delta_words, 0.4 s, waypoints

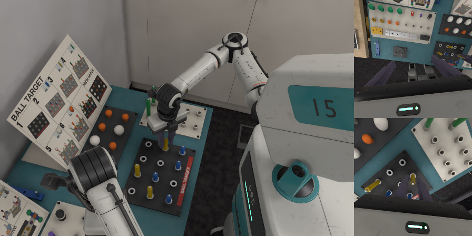R 19 1029 666, 0 100 0, 86 0 52, 30. L -105 733 251, 0 100 0, -4 0 100, 128. Camera 1949, 5 80 60, 100 -6 0

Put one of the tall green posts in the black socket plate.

R left 1 up 65 away 24 L right 0
